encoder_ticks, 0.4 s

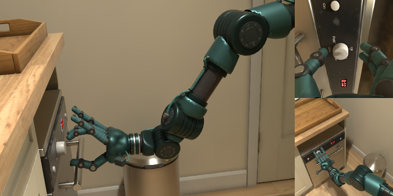R joints 79 92 59 24 -61 21, 115 -901 654, 0 -100 4, 0 4 100, 63, tips 0 -42 144, 35 103 129, 12 39 147, -12 39 147, -35 100 132. Camera 1041 -790 1113, -94 10 -34, 12 99 -6
2943,3095,2715,2322,1355,2283,63,0,-42,144,35,103,129,12,39,147,-12,39,147,-35,100,132

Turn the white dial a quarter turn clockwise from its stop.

2975,3084,2734,2244,1360,2215,63,0,-42,145,35,103,129,12,39,147,-12,39,147,-35,103,128
